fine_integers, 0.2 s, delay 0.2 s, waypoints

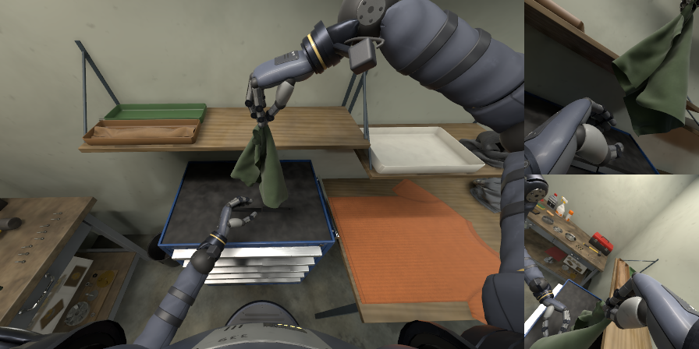R 461 0 1443, 6 22 -97, 5 97 22, 0, tips 13 42 124, 22 47 125, 3 52 126, -13 47 121, -27 49 109. L 449 39 1100, 45 -87 -20, -85 -35 -40, 31, tips 15 -24 125, 21 -70 126, 4 -70 125, -12 -70 121, -27 -72 109. Base. Head 0 49. Camera 128 0 1645, 66 0 -75, 0 -100 0
46051,-2,144253,803,30662,3367,0,1306,4195,12430,2162,4733,12469,325,5164,12622,-1268,4738,12115,-2713,4883,10872,44935,3890,109992,15705,-14769,16609,3107,1518,-2416,12467,2078,-7037,12576,429,-7011,12536,-1246,-7041,12134,-2722,-7239,10889,0,0,0,10,8488

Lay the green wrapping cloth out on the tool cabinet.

46041,21,144291,859,30644,3386,0,1558,5405,12088,2043,4216,12269,417,4621,12420,-1268,4730,12113,-2704,4881,10870,45223,3473,109493,15855,-14720,16680,4408,1518,-1616,12467,2078,-7737,12576,429,-7811,12536,-1246,-7841,12134,-2722,-7939,10889,0,1,-1,10,8477
